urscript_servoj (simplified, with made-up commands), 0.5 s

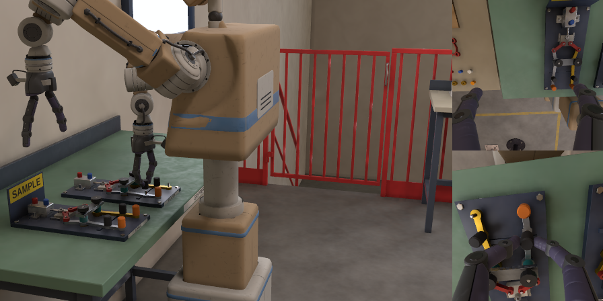R joints 92 -8 -110 107 -70 -5 123, 252 -36 928, 1 0 -100, 16 99 0, 16, tips 0 -17 146, 0 15 146. L joints 143 41 -128 118 -73 33 -112, 338 316 1153, 0 0 -100, 0 -100 0, 126, tips 0 75 146, 0 -74 147. Torso joints 592. Base. Camera -430 1424 1472, 27 -92 -27, -96 -28 0
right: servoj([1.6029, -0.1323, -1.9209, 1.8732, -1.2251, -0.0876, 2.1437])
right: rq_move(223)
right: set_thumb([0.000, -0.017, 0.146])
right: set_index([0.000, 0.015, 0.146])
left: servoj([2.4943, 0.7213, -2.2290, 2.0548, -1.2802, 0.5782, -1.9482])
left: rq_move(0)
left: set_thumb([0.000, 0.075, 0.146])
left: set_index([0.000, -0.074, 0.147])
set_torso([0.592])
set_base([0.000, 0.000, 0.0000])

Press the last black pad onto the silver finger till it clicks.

right: servoj([1.5709, -0.1384, -1.9474, 1.8538, -1.2105, -0.1175, 2.1299])
right: rq_move(252)
right: set_thumb([0.000, -0.012, 0.144])
right: set_index([0.000, 0.007, 0.143])
set_base([0.000, 0.000, 0.0002])
